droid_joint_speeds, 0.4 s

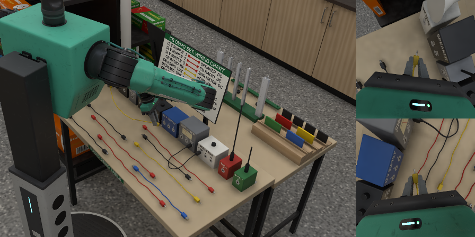R joints 56 30 -97 100 -133 92 -22, 471 -162 102, 6 -34 -94, -98 -19 0, 14. L joints 59 34 -95 88 -138 73 -75, 608 212 101, 27 21 -94, 61 -79 0, 14. Torso joints 859. Base. Camera -886 -981 1335, 71 36 -60, 50 -86 7

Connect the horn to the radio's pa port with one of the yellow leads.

[0.11, -0.38, -0.13, -0.20, -0.08, -0.09, -0.47, 1.00, 0.08, 0.27, -0.11, 0.05, 0.05, -0.43, -0.74, 1.00, 0.000, 0.000, 0.000, 0.000]
